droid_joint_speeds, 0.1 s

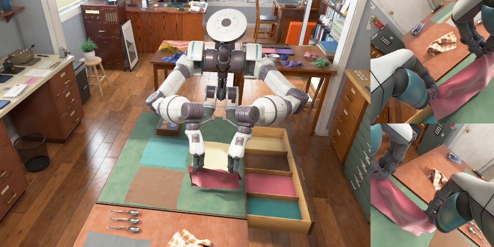R joints 107 21 -51 73 45 -81 27, 979 -76 958, 1 0 -100, 98 19 1, 0, tips 20 57 150, 31 68 154, 6 69 153. L joints 117 27 -71 74 58 -72 36, 977 84 960, 1 -1 -100, -99 17 -1, 0, tips 22 -58 149, 29 -69 154, 6 -66 152. Torso joints 326. Base. Camera 1984 13 1849, -83 -12 -55, -14 99 0

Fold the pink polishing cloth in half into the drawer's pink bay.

[0.00, -0.01, 0.00, 0.00, 0.00, 0.00, 0.00, 1.00, 0.000, 0.000, 0.000, 0.000, 0.000, 0.000, 0.000, 0.000, 0.000, 0.00, 0.00, 0.00, 0.00, 0.00, 0.00, 0.00, 1.00, 0.000, 0.000, 0.000, 0.000, 0.000, 0.000, 0.000, 0.000, 0.000, 0.000, 0.000, 0.000, 0.00]
